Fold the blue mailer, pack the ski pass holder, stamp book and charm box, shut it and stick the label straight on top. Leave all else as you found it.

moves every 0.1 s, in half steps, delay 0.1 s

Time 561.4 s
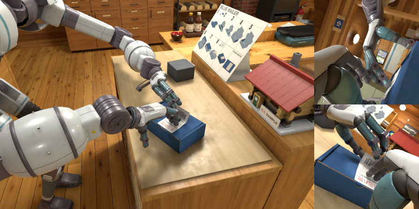C535 R501636401525595519575468558111t521493654i530624655m506625654e371595316 L515624425562548438519568571040t522473653i530412655m505412654e443613581

Rm500497501
hold
Ri499499500m500496502 Lt498499500
R500506500m500495502
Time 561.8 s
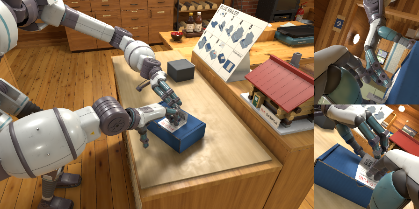C535 R501637401526594520575467558112t521493654i530624655m506626654e371595316 L516624425562548438519568571040t522472654i530412655m505412654e443613581

R500500500
R500494500m500495501 Lt501501500
R499486498m500495501
R497484497m500496500
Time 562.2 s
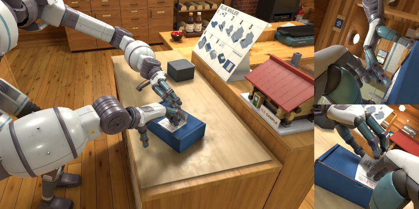C535 R501636402525595519575468558110t521493654i529623655m506624655e371595316 L516624425562548438519568571039t520472654i530412655m505412654e443612582

R497484497m500501499
hold
R499498498m500503499
hold
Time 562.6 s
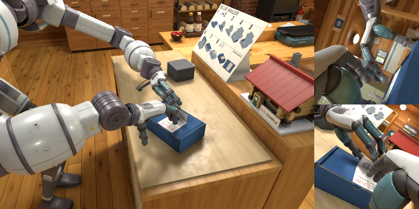C535 R500633401524595519575469558109t521493654i529623655m506622655e371593315 L516624425562548438519568571040t521473654i530412655m505412654e443612582

hold
R502504501
R504510505
R504514505
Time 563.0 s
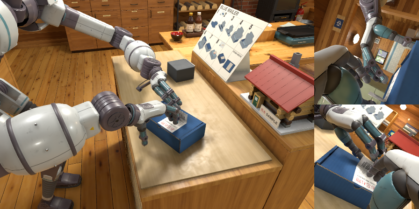C535 R500633401524595519575469558110t521493654i529623655m506623654e371593315 L516624425562548438519568571040t521473654i530412655m505412654e443612582

R502516501
R502516499
R500514500
L503500503
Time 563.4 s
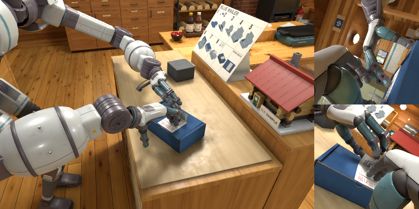C535 R501636401525595519575469558110t521493654i529623655m506623654e372595316 L516624425562548438519568571040t521473654i530412655m505412654e443612582

L506500505
Ri501500500m500499501 L506498507
R500510500 L507498508
Rm500499502 L507498510
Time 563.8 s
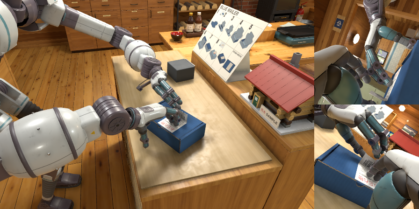C535 R501636401526595520575468558110t521493654i529623655m506624654e371595316 L516623426562548438519568571040t521473654i530412655m505412654e443612582

L507498510
L506498507
Rm500498501 L506500505
hold
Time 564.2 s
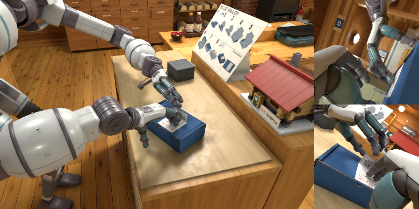C535 R501636401526594520575467558110t521493654i530623655m506624655e371595316 L517623428562548438519568571040t521473654i530412655m505412654e443611584

hold
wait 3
L504502499
Rm500498501
hold
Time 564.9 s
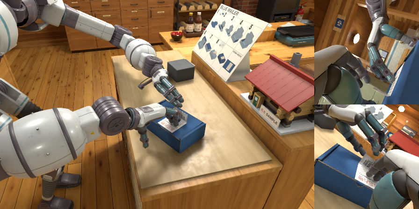C535 R501636401526594520575467558110t521493654i530623655m506624654e371595316 L518623428562548438519568571040t521473654i530412655m505412654e443611584

hold
R501506502 L499496511
R501502502m500497501 L494490523
R501498504 L488482537
R500494506 L484478544
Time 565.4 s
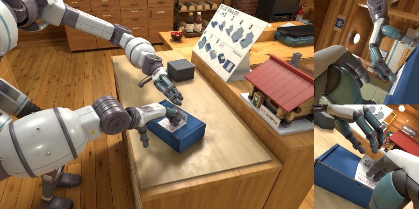C535 R501636402526595520575468558110t521493654i530623655m506623655e371595316 L517621431562548438519568571040t521473654i530412655m505412654e443610586

R500488508 L478478546
R503482510m500500499 L473480543
R506484513m500502499 L469484543
R507488515 L468488541
